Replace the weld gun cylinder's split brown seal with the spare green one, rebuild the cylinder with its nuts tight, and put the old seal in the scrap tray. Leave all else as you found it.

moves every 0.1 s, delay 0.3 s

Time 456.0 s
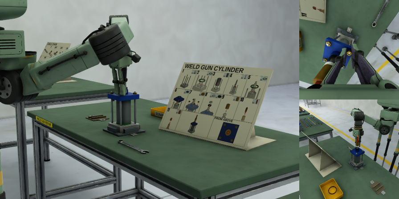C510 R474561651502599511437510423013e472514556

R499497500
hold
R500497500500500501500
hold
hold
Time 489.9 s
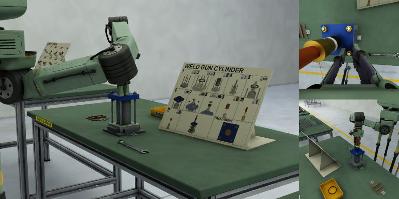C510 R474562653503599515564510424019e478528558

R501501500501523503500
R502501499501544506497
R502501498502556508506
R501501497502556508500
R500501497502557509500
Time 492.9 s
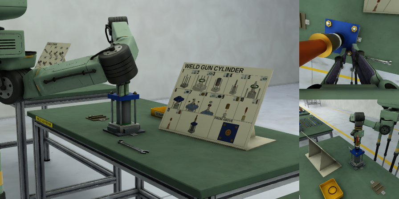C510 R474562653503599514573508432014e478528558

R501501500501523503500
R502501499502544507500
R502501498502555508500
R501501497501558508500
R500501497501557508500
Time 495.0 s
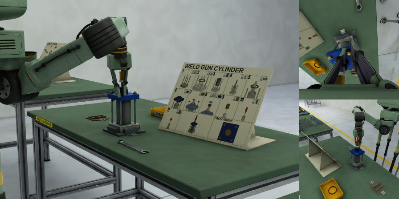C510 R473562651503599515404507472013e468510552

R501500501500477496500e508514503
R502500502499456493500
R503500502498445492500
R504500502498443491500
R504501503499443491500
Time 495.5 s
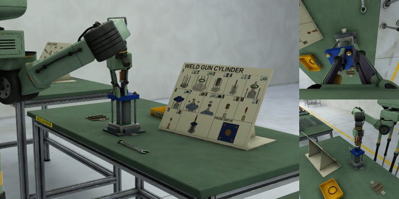C510 R473562651503599515413510452020e469512552

R501500503499444492500
R500501503498443491500e511523510
R500501504498442491500
R500501504499443492500e506514507
R499501503499448492490e501502501
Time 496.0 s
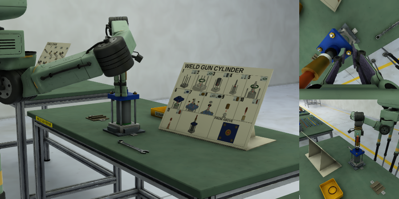C510 R474562652502599515499515401019e475523555

R500501502500466494500
R500501501500487497500
hold
R500501500500504501500
R501501499501523504500
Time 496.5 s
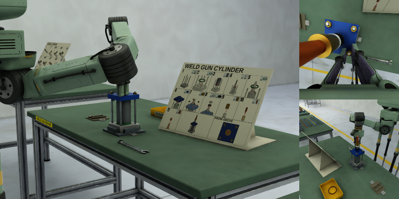C510 R474562653503599515572508432013e478528558

R501501498502544506500
R501501498502554508500
R501501497501557509500
R500502497501556509500
R500502497501558508500e490480493
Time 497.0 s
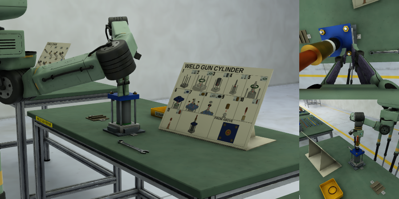C510 R474562653503599515537513408013e476525557

R499501498501556508500e496493496
R499501498501556509500
R498501498502556509500e491485496
R498501498501553507510
R498501499501535505506
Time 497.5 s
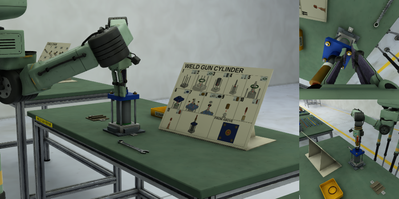C510 R474562651503599515438513422013e472516553

R499501500
hold
R501500500500496499500
R501500501499477496500
R502500502499456493500
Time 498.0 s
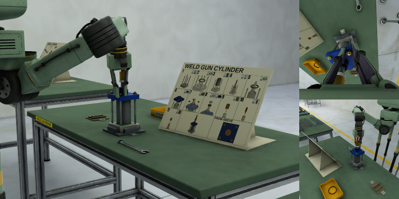C510 R473562651502599515404507472019e468509552

R502500502499446492500e514526505
R504500502499443491500
R505500503499444491500
R502500503498444491500
R501501503498443491500e510521510
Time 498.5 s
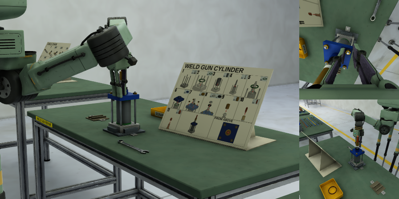C510 R473562651503599515440513421019e471516553

R500501504498443491500
R499501504499443491500
R499501503499448492490e502504503
R499501502499466495500e499495499
hold
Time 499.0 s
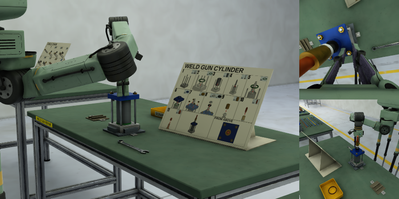C510 R474562653503599514540512409019e477527557

hold
R500501500501504500500
R501501499501523503500
R502501498502544507500
R501501498502556508500
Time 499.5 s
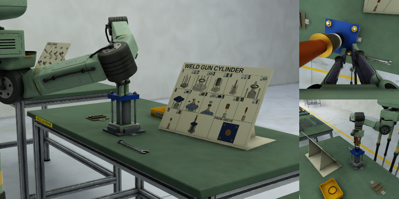C510 R474562653503599514573508432013e477527558

R501502497501557508500
R500502497501556508500
R500502497502557509500e493489495
R499501497502558509500e497497497
R499501498502557509500
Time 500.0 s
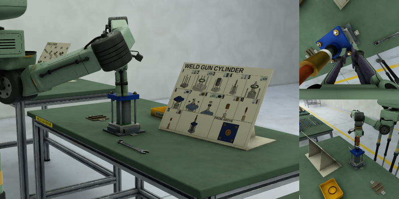C510 R474562652503599515498515401013e474519555

R498501498501558509500
R498501499501554508500e488478497
R499501499501533505500
hold
R500501500500502500500
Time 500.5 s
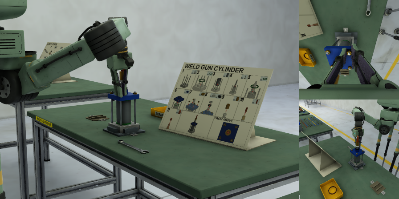C510 R474562651503599515412509454013e469511552

hold
hold
R500501500500499500510
R500501500500499500506
hold
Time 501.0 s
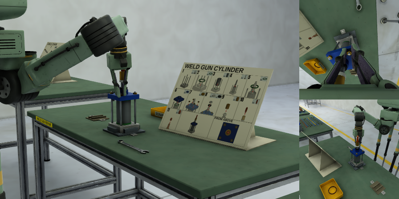C510 R473562651503599515404507472013e467508552

hold
R500500500500496499500
R501500501499477496500
R502500502499456494500
R502500502498445492500
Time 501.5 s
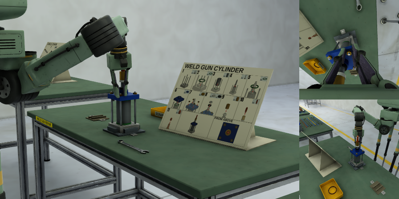C510 R473562651503599515404507471019e467508552

R504500502499444491500e513526506
R504500504499443491500e513525508
R502501504499443492500e512524508
R501501503498444491500e510520508
R500501503498442491500
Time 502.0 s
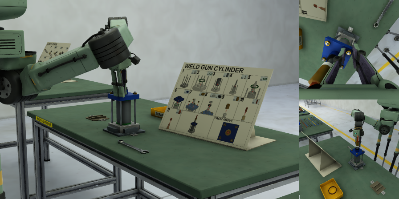C510 R474562652502599515458514410019e472517553

R499501503499444491500
R499501503499447492487e505512505
R500501502499467495500
R500501501500487498500
hold
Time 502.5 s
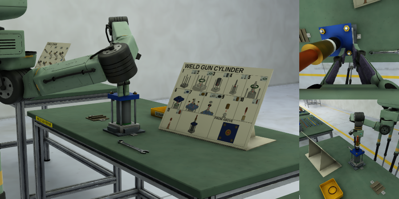C510 R474562653502599514557511418019e477528558

hold
R500501500500500500500
R500501500500504500500
R501501499501524503500
R501501498501545507500
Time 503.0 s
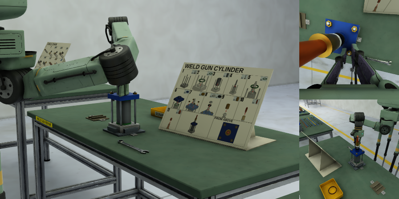C510 R474562653503599515573508432013e478529559

R501501498502556509500
R501501497502558509500
R500501497502559509500
R500501497501559509500
R499501497501557508500e494489496
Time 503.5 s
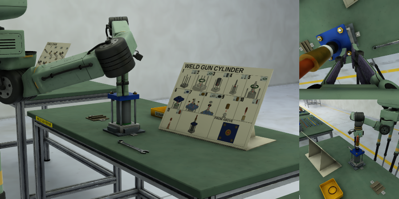C510 R474562652503599515516514402012e476524556

R499501498501554508500e497496497
R499501499501535505500
hold
hold
hold
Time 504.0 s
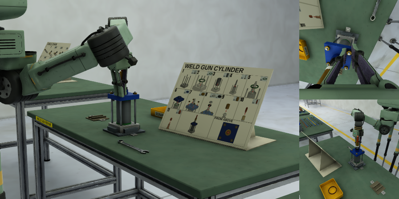C510 R474562651502599514424511436013e471516553

R500501500500511502500
R499501499501520503500
R499501500501515502500
R500501500500507501500
hold
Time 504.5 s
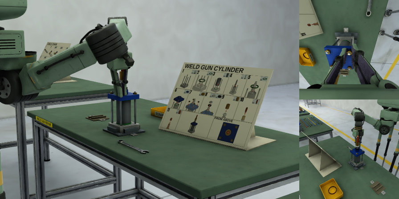C510 R474562651503599514416510447013e470514553

hold
R500501500500500500510
R500501500500500500506
hold
hold
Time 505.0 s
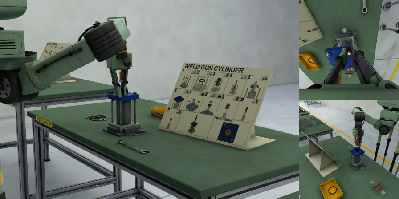C510 R473562651503599515411509456013e469512552

R500500499500499500500
R500494496500496500500e501505497
R501489491499490499531
R503493482498474496500
R504501475497457494500
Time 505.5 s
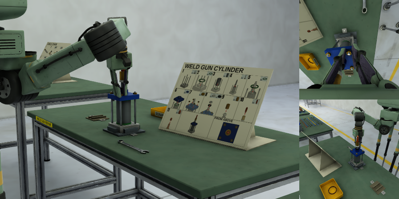C510 R473562651503599514411509456019e469512552

R505507471497448494500
R506511470496444494500
R506516469496444494500e495525479
R506520468496442494500e489518475
R505519471496443495500e487510477
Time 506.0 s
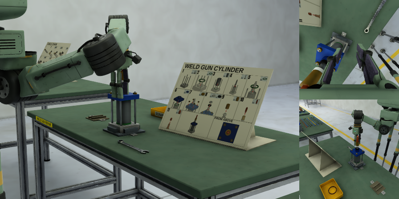C510 R475561639502599512457512411048e469521545

R504517475496442496500e489510481
R504513480496443496500e491504487
R503510483496443496500e491499489
R502507486497444497500e493498493
R502507487497442498500e492494493
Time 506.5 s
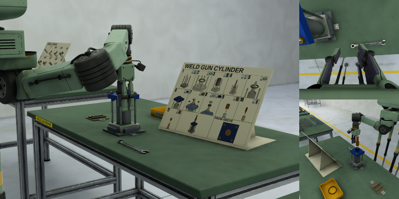C510 R478571624501600508557506418050e465531534

R503507487497442498500e495501495
R502509488497444499500e494498494
R502515489497448499500e496504495
R502518490498454499500e498513495
R500512495499473500500
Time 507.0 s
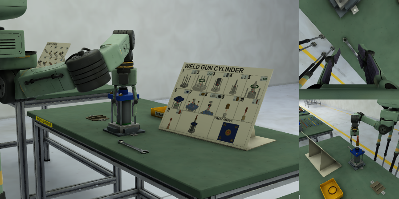C510 R479575617500600503600499507050e461530529

R500505498499490500500
hold
hold
hold
hold
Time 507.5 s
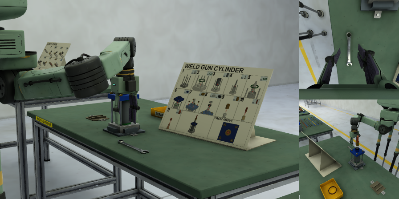C510 R480580614500600500582500557050e460534527

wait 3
R501517500500499500478
R501533499
R501539498
R500534498
R500528499
R500521500500499500500
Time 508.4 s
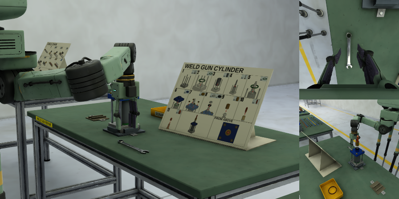C510 R480587614500600500582500557043e460538526

R500511500
hold
R500500500
R500500500500500500472
hold
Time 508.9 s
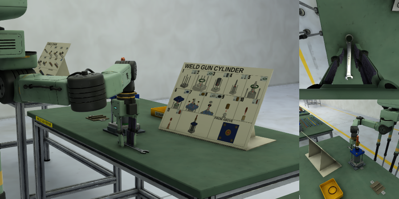C510 R480600613500600500581500558028e460544525

hold
hold
hold
hold
hold
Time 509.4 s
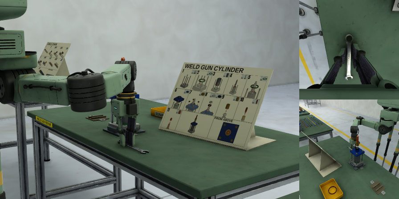C510 R480600613500600500581500558014e460544525

hold
hold
hold
R499488502
R496475506
R489467516500499500500
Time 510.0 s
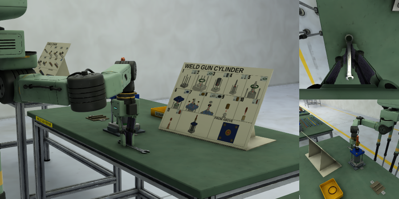C510 R480600613500600500581500558013e460544525

R482466526499498500500
R477467534499497500500
R474468538499497501500
R474471539499497501500
R473471541500497501500
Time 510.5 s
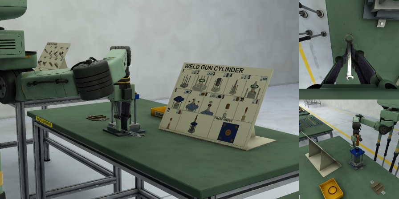C510 R474586621500600499580500560012e463537531

R474472542
R475474542
R476475544
R476475545500501500500
R477476546501502500500
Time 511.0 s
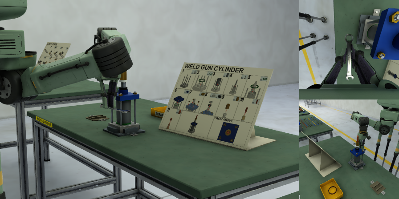C510 R461571643499600498578502563012e474523553

R478478547501502500500
R479480549
R481484549500498500500e500501559
R484491549499493501500e500510561
R488499548498488501500e496510558
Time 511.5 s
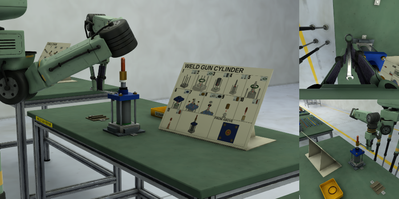C510 R448558667499600498579502561012e477511580

R495507542496484502500e494509549
R503513532496483502500e493506535
R513516518497487502500e497506517
R518515507499492501500
R514510501500496501500
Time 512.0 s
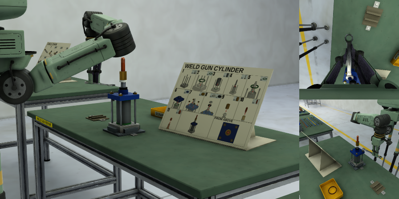C510 R442556691497600492566508575012e475513611

hold
R501500500
R500500500500500499500
hold
hold
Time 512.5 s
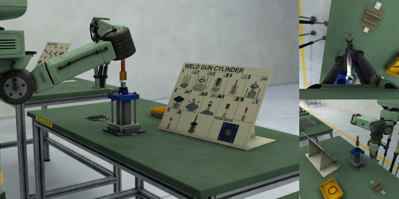C510 R448562695496599490558510581012e475516615

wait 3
R507499499494501502500
R512499499490502504500
R509501500492502503500
R503503500
R500502500
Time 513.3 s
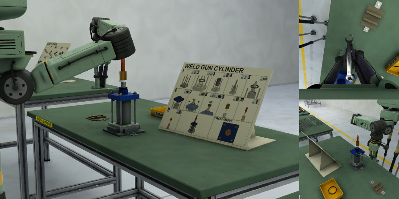C510 R449561694496599488558513580012e475516616

R500501499
R500501498
R499500497501500500500
R499498497506500498500
R499498497512500496500
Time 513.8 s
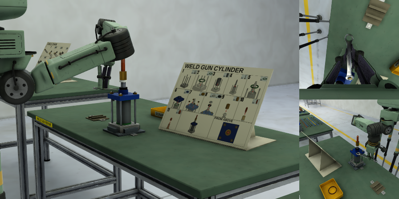C510 R451562694493598481559520578012e474517619

R499499498513501495500
R500500499511501496500
R503500499506501498500
R505499499
hold
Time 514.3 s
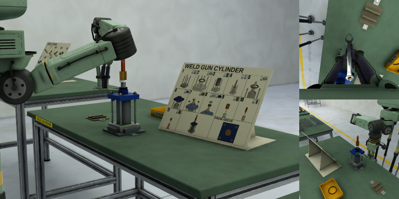C510 R451562693498600495559505581012e476516611

hold
hold
R500500496500497499500
R499500494500494499500
R499500495500495500500
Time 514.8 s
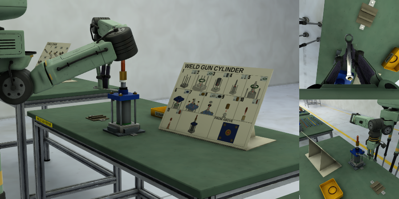C510 R451562693500600500559500580012e477516607

hold
hold
hold
hold
R502500501500502499500
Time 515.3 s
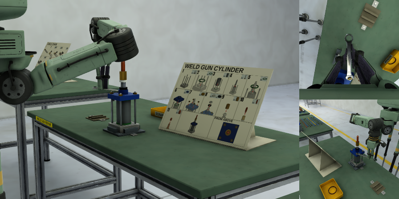C510 R451562691500600500554500584012e478516606

R504500504500506499500
R510500512500515500500
R516500519500524500500
R522500522500530500500
R524499520501531499500
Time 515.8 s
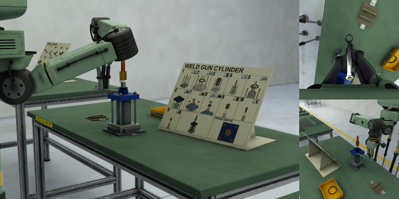C510 R452562692500600500559500581012e477516606

R526499517502531499500
R527499514502531499500
R529500511501532499500
R530500509501532499500
R531500505501531499500
